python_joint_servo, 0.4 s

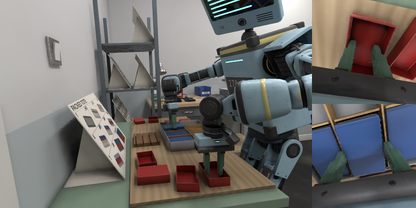R joints 87 18 -84 93 -103 89 -108, 446 -27 72, -4 6 -100, -3 100 6, 69. L joints 73 72 -76 110 -105 79 -52, 395 392 33, 0 0 -100, 100 -1 0, 30. Torso joints 490. Base. Camera 610 909 344, -8 -98 -16, -99 9 -5
right.servo_j([1.526, 0.313, -1.466, 1.617, -1.792, 1.549, -1.889])
right.gripper.move(0.069)
left.servo_j([1.271, 1.251, -1.325, 1.928, -1.825, 1.372, -0.902])
left.gripper.move(0.030)
torso.move(0.490)
base.move(0.000, 0.000, 0.000)

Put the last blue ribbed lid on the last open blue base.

right.servo_j([1.525, 0.308, -1.468, 1.612, -1.793, 1.547, -1.897])
right.gripper.move(0.062)
